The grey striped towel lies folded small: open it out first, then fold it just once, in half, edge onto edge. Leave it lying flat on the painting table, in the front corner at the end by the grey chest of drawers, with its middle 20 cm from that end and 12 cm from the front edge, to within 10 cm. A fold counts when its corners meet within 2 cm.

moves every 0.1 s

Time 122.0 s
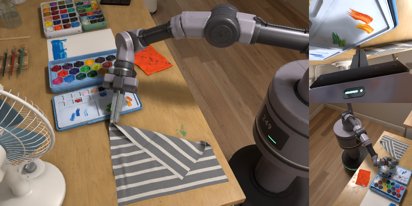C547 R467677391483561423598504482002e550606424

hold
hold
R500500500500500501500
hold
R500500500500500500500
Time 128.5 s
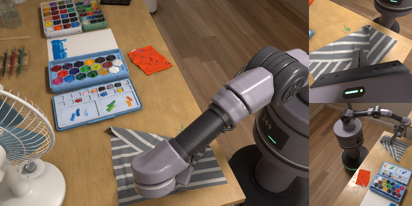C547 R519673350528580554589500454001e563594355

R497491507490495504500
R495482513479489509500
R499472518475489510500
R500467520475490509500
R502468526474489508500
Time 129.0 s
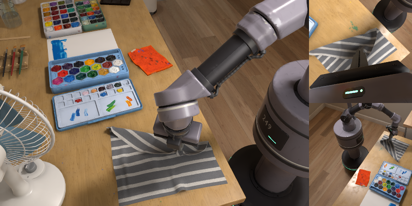C547 R518661359507597522596499472001e574559371

R504470532473488507500
R504476536473488505500
R505483539473488504500
R507491541473488503500
R510498542474488501500
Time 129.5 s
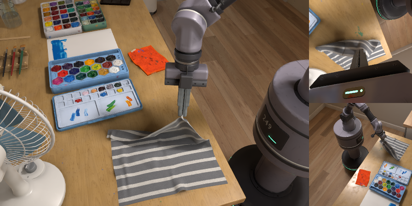C547 R522651380498596471600500495001e588540399

R510507540475488499500
R510514538475489499500
R511521535475489498500
R512526531476488497500
R512530525478489496500
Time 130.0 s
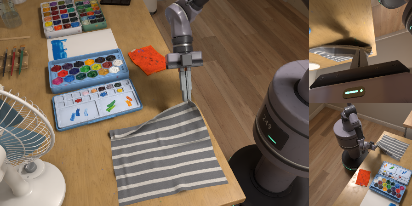C547 R527661400511572431599500516001e575554423

R512532518482492496500
R511530512489495497500
R510527508
R508523507
R504518508
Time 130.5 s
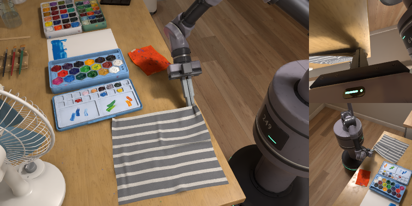C547 R533676406518561423598500522001e566572435

R501510506
R501504503
hold
R500500500
hold
hold
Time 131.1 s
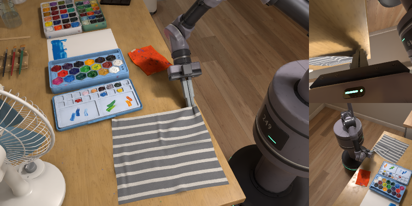C547 R533677407518561423598500522001e566574437

R500500500500500500523
hold
hold
hold
hold
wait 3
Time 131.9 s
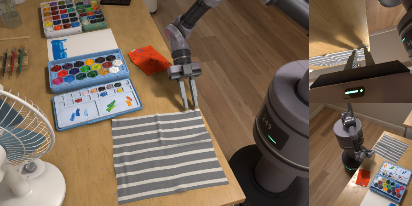C547 R533677407518561423598500522024e566574437

R497487509
R494475514501500501516
R493477498506500502500
R492484477511500502539
R491489460515500503500
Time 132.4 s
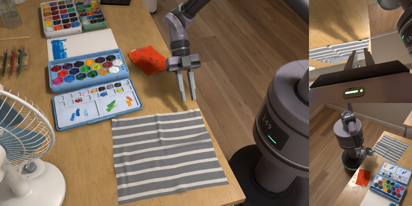C547 R530668406516569429598500522024e569564431

R490491451517500504540
R489492447518500504540
R489494447518501504540
R489496447518501504540
R488499448518501505540
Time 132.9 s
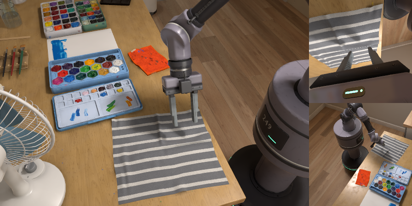C547 R524665377510590457598499522063e575550404

R486504448517501505540
R485509449515500504528
R483514450515500504500
R482517450515501504500
R482518450515501504500
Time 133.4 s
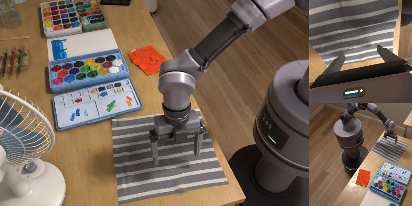C547 R515670349504599487598499521109e573556380

R484517454514500504500
R490511472508500503500
R496504491
hold
R500501500500500501500
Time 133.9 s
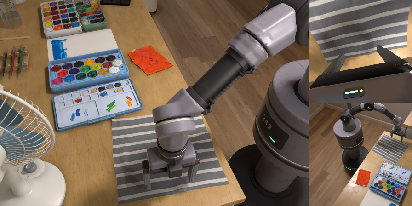C547 R511675336501600500598499520109e570565368

hold
hold
hold
hold
R500509501
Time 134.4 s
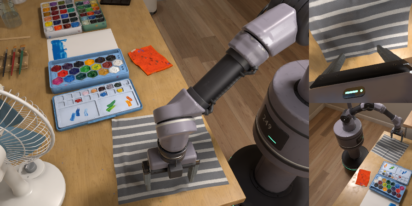C547 R511676336500600500598500520109e571565368

R500517500
R500516500
R500510500
hold
R500502500
hold
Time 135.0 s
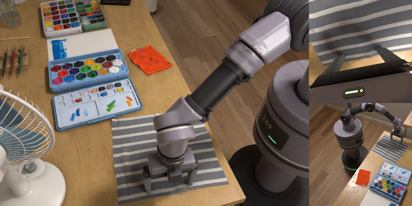C547 R511681336500600500598500520109e569568367

hold
R502502494
R503502487500499500500
R504502484500498500500
R504502485500498500500
R503502491
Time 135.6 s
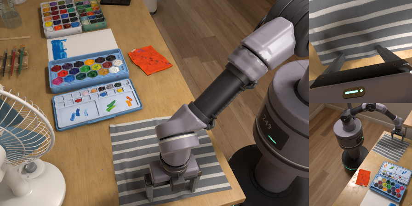C547 R513681330500600500597500522109e570569364

hold
hold
R498486502500499500497
R495473505500495500490
R490474513501483501481
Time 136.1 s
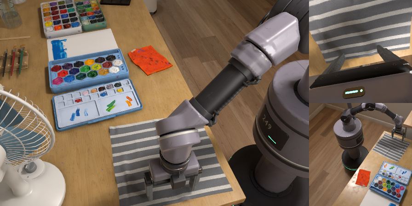C547 R512675331500600500597500526109e571566365

R484484521502470502464
R481489524502465503500
R480491526502464503481
R480492527503464503500
R479492527503464503482
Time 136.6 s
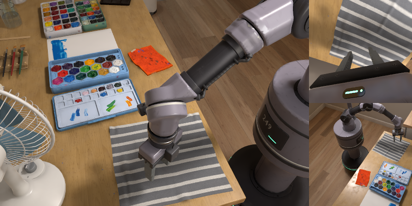C547 R502668344494600501561503579055e570563372

R480493526503464503500
R481495526502464503487
R481497526501465504500
R481499526500466506500
R482500525496467510500
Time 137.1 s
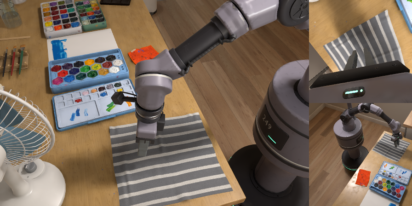C547 R491666359487599497497503600024e568562381

R482502525491468513500
R483503525489468514500
R483505525488468514500
R483506525488469514500
R483507525488469514500
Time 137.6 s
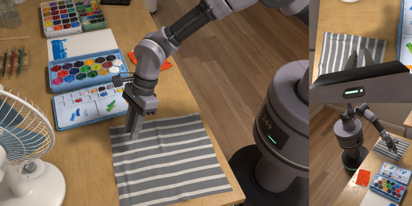C547 R481668372474590465437512577024e564562399

R483507524488468514500
R483507524488468514500
R483508524487469514500
R484507522488471513500
R491505514492482509500
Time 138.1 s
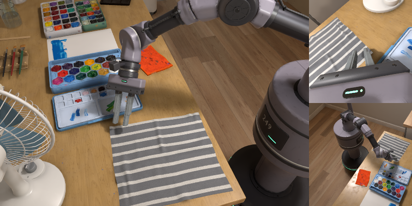C547 R472672386485574434403502525024e553587417

hold
R500500499
R499500500499500500500
R500500500
hold
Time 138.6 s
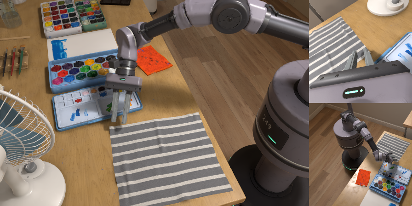C547 R471673387486571431402500520024e552591419

R500501499
R497506497
R494510494
R492511495
R492509497
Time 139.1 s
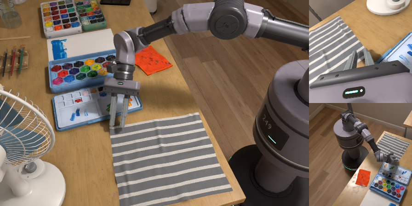C547 R469676385486571431402500519024e550596418

R493509498
R496509499
R498506500
hold
hold
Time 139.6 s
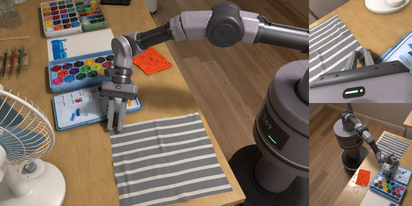C547 R467679385486570430402500520024e549602418

R499502500501500500493
hold
R500502500
R500502500500500500504
hold
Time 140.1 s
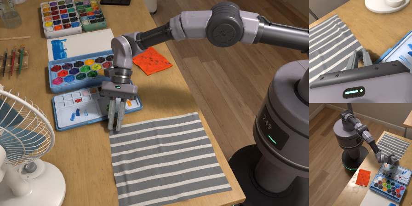C547 R467679385486571431402500520017e549602418

hold
R500502500500500500494
hold
hold
hold
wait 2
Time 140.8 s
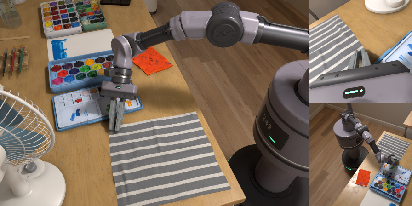C547 R467679385486570430402500520011e549602418

R500502500501500500497
R500502500501500500497
hold
R500502500500500499495
hold
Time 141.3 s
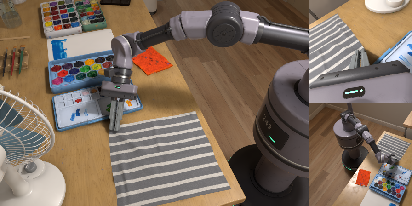C547 R467679385486571431402500520007e549602418

hold
hold
hold
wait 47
R501498500500500500514
R501494500500500500532
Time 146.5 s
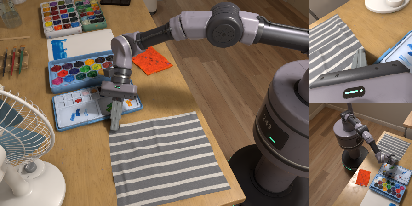C547 R467679385486571430402500520000e550601418

R503490501
R504490501
R503494501
hold
hold
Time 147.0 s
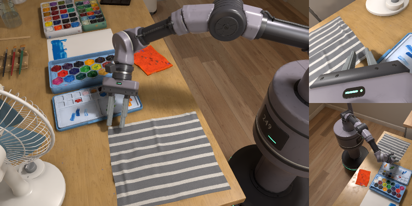C547 R469675385486571431402500520032e550597418

R500505499
R499510498
R499511499
R500508500
R500504500
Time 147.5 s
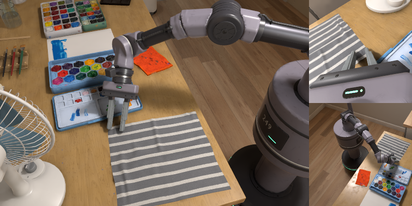C547 R468679385486571430402500520032e550600418

hold
hold
R500502500501500500490
R500502500501500500490
R500502500500500500490
hold
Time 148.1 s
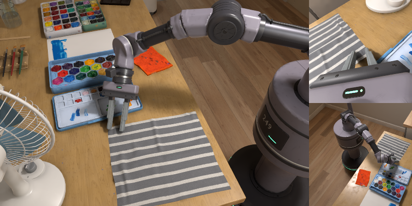C547 R468679385486571431402500520024e550600418

R500502500500500499490
hold
hold
hold
hold
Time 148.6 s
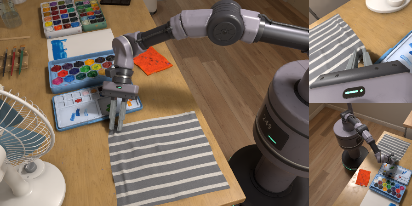C547 R468679385486571430402500520017e550600418

hold
R501502500500500500494
hold
hold
hold
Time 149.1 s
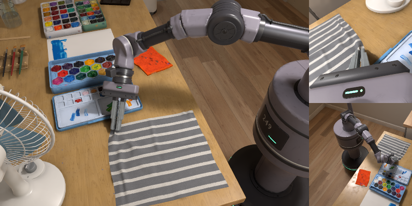C547 R468679385486570430402500520007e550600418

R500502500501500500495
hold
hold
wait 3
R501491498506497499500
R502479495512494498500
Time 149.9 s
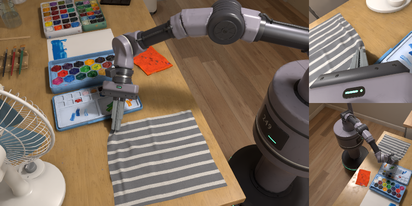C547 R468678384487573433402499518002e550598417

R502471491516491498500
R503468488518490499500
R505466481520489501500
R507464475522488503500
R508468470524487503500
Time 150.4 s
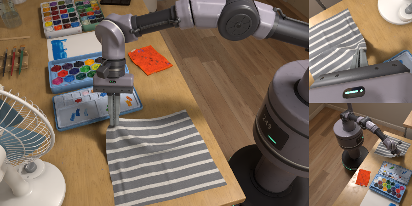C547 R470660376496592460400495499002e552585402

R508472465526487504500
R509479461527486506500
R509485458527486508500
R508494457527486510500
R508502456527486510500
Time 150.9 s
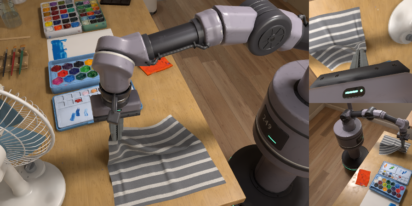C547 R475651355488599506405491470002e559579376

R507510457526487511500
R506519460524488511500
R506526464523488511500
R505531469522488512500
R503532477517490510500
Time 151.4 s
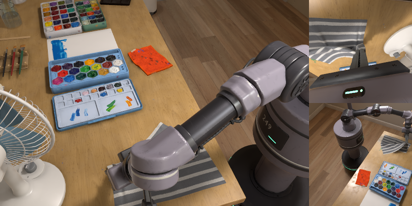C547 R479662335464583542417492445002e566591352

R502531484510493507500
R501528490504497505500
R502524491500499503500
R502518490498499502500
R503513489498499502500
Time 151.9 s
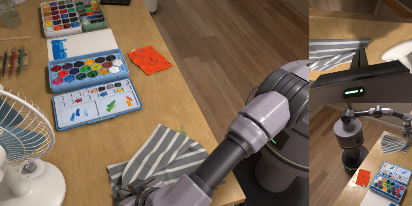C547 R480676328455576547421490440002e568601346

R502506492
R500502497
hold
hold
R500500500500500500522
hold
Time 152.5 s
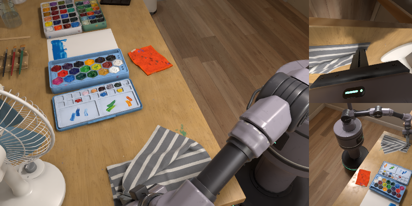C547 R480678326454576546421489439002e569603345

hold
hold
hold
hold
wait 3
R505485499
